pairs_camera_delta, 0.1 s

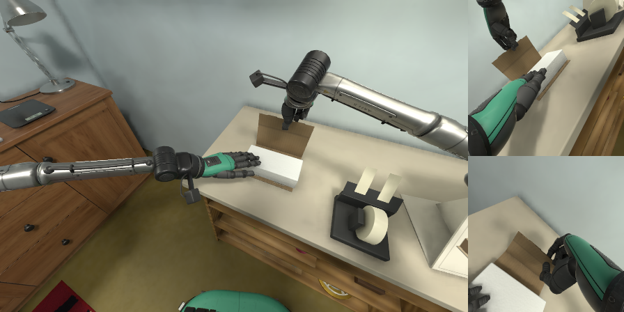R 159 -90 529, 0 70 72, 32 -68 66, 0, tips 18 41 106, 18 63 108, 6 44 73, -10 40 66, -21 39 59. L -3 83 531, 30 59 75, -82 56 -11, 30, tips 56 -104 74, 27 -144 97, 4 -153 102, -17 -145 97, -39 -120 88. Base. Camera 455, -1 -67 -74

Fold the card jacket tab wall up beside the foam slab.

R: position x=+0 y=+0 z=+1 rotation rx=-0.1 ry=+0.0 rz=+0.0 thumb thumb_x=+3 thumb_y=+17 thumb_z=-12 index index_x=+4 index_y=-18 index_z=-11 middle middle_x=+0 middle_y=+0 middle_z=-3 ring ring_x=+0 ring_y=+0 ring_z=-3 little little_x=+1 little_y=+0 little_z=-3 | L: position x=-3 y=+8 z=+6 rotation rx=-2.2 ry=-1.8 rz=+1.3 grip=-15 thumb thumb_x=+0 thumb_y=+0 thumb_z=+0 index index_x=+0 index_y=+0 index_z=+0 middle middle_x=-1 middle_y=+12 middle_z=+11 ring ring_x=+0 ring_y=+9 ring_z=+9 little little_x=-1 little_y=-3 little_z=-4 | base forward=+0 left=+0 turn_left=+0.0
